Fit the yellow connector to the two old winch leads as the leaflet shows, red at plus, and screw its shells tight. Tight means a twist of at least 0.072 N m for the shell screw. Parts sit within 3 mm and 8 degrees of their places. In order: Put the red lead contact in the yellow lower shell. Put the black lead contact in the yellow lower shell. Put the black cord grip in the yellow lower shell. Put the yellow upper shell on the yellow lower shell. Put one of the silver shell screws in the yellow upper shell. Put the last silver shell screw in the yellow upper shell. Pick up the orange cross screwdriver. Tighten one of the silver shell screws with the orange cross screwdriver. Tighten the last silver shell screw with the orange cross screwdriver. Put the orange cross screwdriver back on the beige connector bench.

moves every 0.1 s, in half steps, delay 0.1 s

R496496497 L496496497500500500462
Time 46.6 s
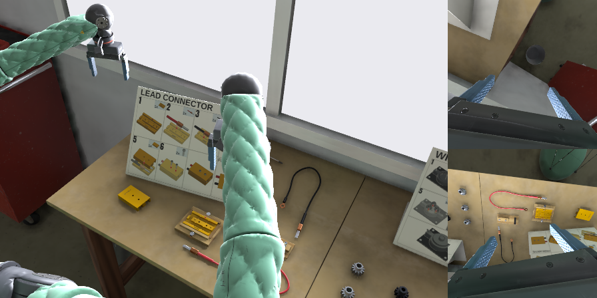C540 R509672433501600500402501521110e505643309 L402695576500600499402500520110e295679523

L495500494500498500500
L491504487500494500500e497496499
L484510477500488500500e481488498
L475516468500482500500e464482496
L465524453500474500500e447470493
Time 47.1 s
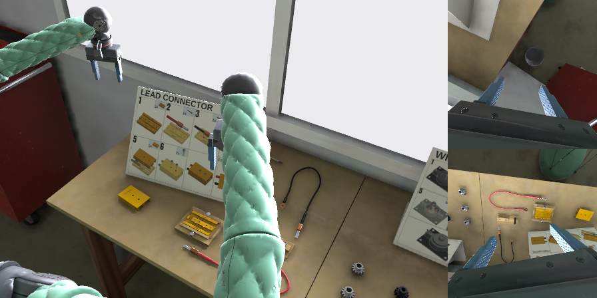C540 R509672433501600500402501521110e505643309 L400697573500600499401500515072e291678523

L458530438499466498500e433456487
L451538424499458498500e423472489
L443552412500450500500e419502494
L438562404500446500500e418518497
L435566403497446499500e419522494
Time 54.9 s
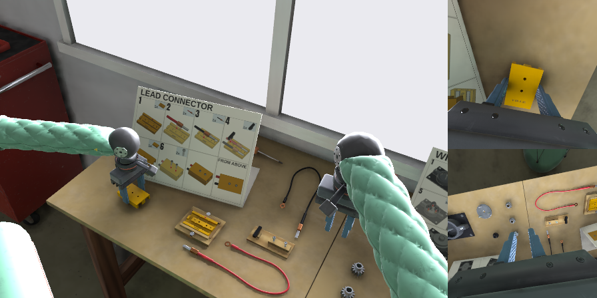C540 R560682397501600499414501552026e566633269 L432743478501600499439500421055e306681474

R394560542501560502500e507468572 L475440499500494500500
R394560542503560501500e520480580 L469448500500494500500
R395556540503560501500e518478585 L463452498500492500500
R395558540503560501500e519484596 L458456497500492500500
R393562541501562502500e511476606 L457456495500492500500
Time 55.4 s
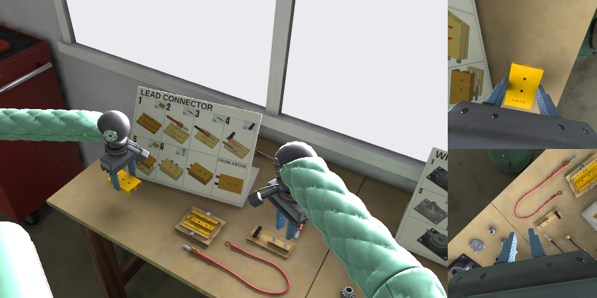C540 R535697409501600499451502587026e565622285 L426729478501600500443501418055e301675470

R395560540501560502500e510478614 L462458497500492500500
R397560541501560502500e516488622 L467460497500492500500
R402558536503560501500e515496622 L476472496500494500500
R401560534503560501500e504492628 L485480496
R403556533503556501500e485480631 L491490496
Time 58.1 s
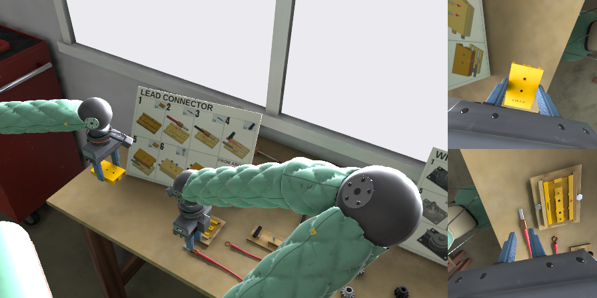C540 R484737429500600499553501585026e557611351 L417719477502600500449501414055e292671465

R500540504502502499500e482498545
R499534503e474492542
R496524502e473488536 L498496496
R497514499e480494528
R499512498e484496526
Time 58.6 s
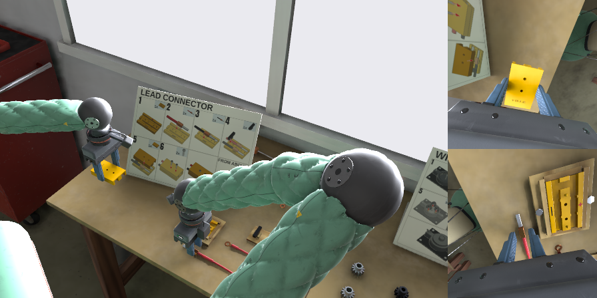C540 R484745431500600499554501584026e553610358 L417719477502600500449501414055e292671465

R499508498e491502522
R499506498e496506520
Re501506515
hold
hold
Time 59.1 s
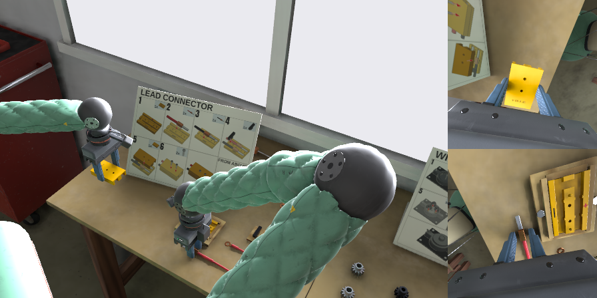C540 R484748431500600499554501584026e550609360 L417719477502600500449501414055e292671465

R500498500
R498496501
hold
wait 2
R499498498501500502474
hold
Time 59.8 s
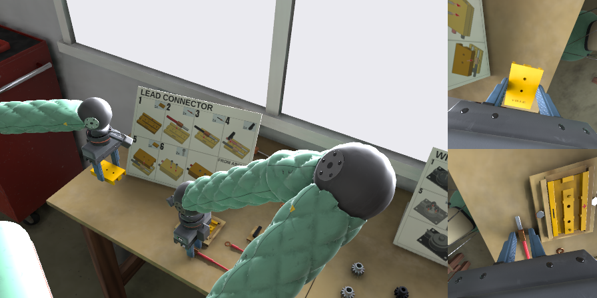C540 R484747431500600499554501584026e550609360 L417719477502600500449501414055e292671465

hold
R499496498
R496488497
R496476497e515512499
R496458497e529518487
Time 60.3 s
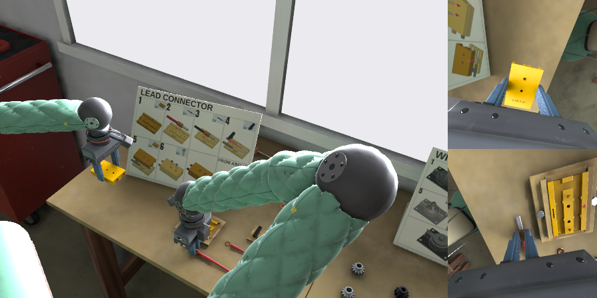C540 R484747431499600499554501584010e551609360 L417719477502600500449501414055e292671465

R499444498500498500500e543530478
R501438497500496500500e547536478
R503440496500494500500e538528478
R501438497500492500500e521514478
R498432496499490498500e511506477
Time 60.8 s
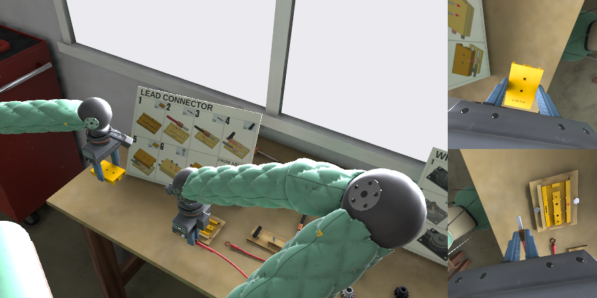C540 R484734431499600500552501586010e561614351 L417719477502600500449501414055e292671465

R498418496499486498500e509504473
R501402497500482500500
R503396496500480500500
R504394494498480501500
R500392491497480499500e507502474
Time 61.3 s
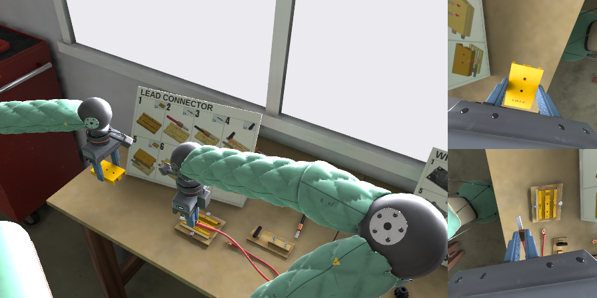C540 R484712430499600500539500592010e564615339 L417719477502600500449501414055e292671465

R498388492499480498500e504502480
R498384492500480500500e500498482
R498382492500480500500e496494484
R500384491500478500500e493490490
R499386494499478498500e489488496
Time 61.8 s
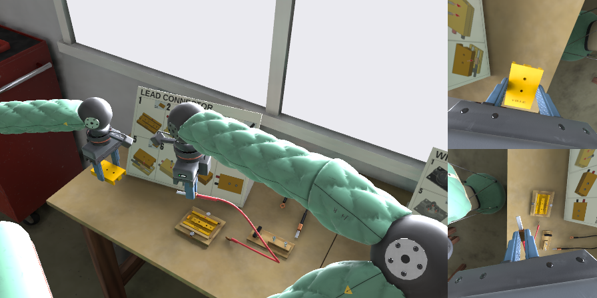C540 R484687429499600499524501597010e565615330 L417719477502600500449501414055e292671465

R499384494499480498500e487488500
R501386493499480498500e486488503
R504392494500474500500e490490507
R504404494500468500500e494492514
R506418499500460500500e496498524
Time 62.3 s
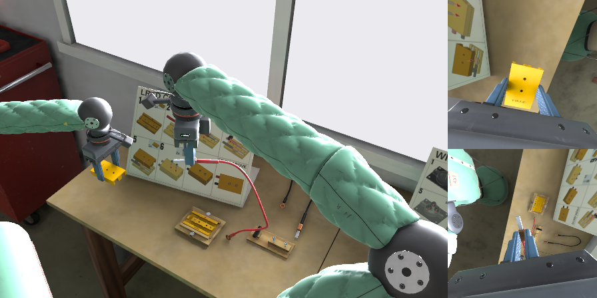C540 R484655427500600499502501600010e563613327 L417719477502600500449501414055e292671465

R505434506499452498500e499502534
R508448512499440498500e506510544
R509464513500432500500e514518549
R513480516500422500500e514520546
R512490519500416500500e512518546
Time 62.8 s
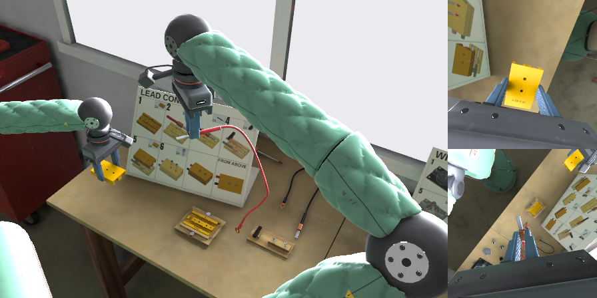C540 R485640429500600499462501592010e565615333 L417719477502600500449501414055e292671465

R511492521500412500500e514524551
R512494523502410499500e520530557
R513498522502410499500e520534557
R515498521500412500500e518534554
R514496520500412500500e515534553
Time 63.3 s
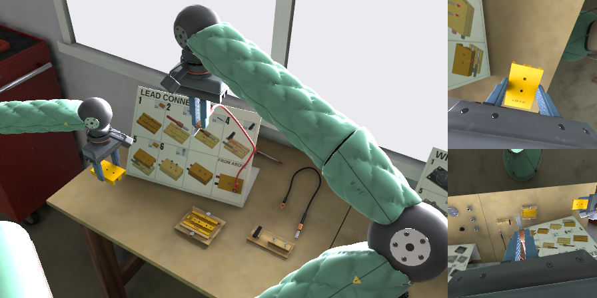C540 R488638434501600500405501532010e569622344 L417719477502600500449501414055e292671465

R513494518500412500500e513532552
R511494517502412499500e511530548
R512496519502414499500e501512529
R509498518500422500500e497504521
R507498514500432500500e496502520
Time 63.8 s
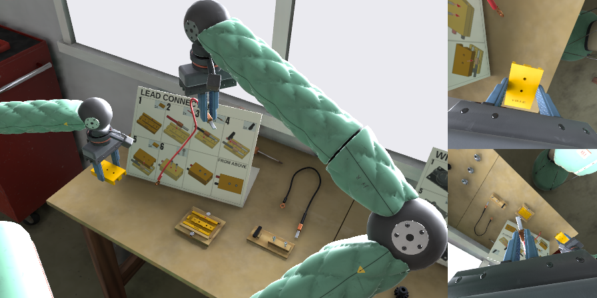C540 R492637438501600500411501455010e573629353 L417719477501600500449501414055e292671465

R506498513502446499500e499506521
R507496510502458499500
R504496504500470500500
R500496500500482500500e495496507
Re493492504
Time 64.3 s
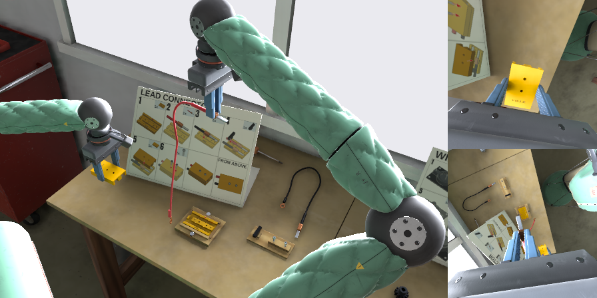C540 R495637441500600501440501420010e573630355 L417719477502600500449501414055e292671465

R496496497
hold
hold
hold
hold
